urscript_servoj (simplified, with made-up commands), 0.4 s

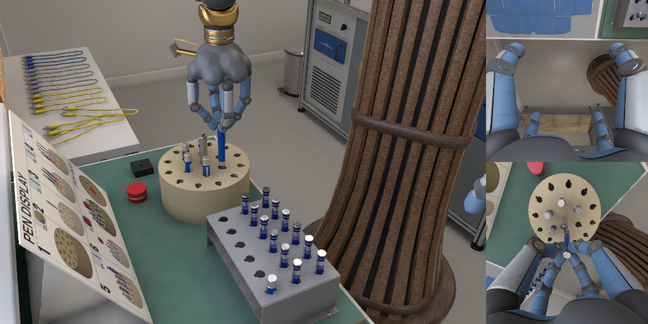R joints 70 84 -90 129 85 -94 -79, 525 -316 1028, 0 0 -100, -74 67 0, 11, tips 0 -16 178, 16 0 178, 0 15 178, -15 0 178. L joints 52 101 -87 98 101 -91 148, 701 293 1149, 0 0 -100, 20 -98 0, 195, tips 0 110 179, 110 0 179, 0 -110 179, -110 0 179. Torso joints 358. Camera 1229 142 1482, -72 -41 -56, -50 87 1
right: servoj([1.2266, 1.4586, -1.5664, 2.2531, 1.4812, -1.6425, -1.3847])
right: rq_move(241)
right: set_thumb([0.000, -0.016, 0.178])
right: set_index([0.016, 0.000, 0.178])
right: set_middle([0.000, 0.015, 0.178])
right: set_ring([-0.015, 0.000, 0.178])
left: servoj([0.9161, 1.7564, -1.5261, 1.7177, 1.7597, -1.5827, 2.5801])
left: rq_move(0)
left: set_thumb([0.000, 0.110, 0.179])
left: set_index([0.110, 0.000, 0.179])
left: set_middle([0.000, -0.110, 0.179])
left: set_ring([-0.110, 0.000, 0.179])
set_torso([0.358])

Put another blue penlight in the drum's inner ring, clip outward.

right: servoj([1.2296, 1.4296, -1.6108, 2.2477, 1.4307, -1.6253, -1.3907])
right: rq_move(255)
right: set_thumb([0.000, -0.008, 0.174])
right: set_index([0.005, 0.000, 0.173])
right: set_middle([0.000, 0.006, 0.173])
right: set_ring([-0.005, 0.000, 0.172])
